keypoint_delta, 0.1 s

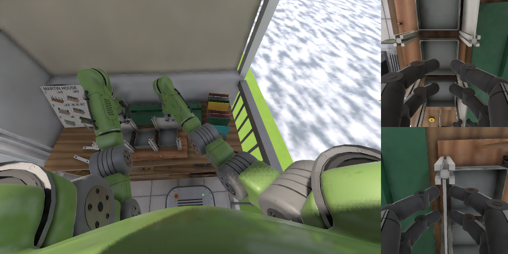R -121 662 455, 1 100 1, 5 1 -100, 11, tips 18 -13 146, 18 14 146, -18 14 146, -18 -13 146. L -349 567 380, 0 100 0, -3 0 100, 13, tips 19 14 147, 18 -14 147, -18 -15 147, -18 15 146. Base. Camera 829, 0 86 50, 100 0 0

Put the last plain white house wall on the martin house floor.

R500500500500500504500500495t500499501i500501501m500501501r500499501 L500500500500500504500500495i500499500m500500500r500500499
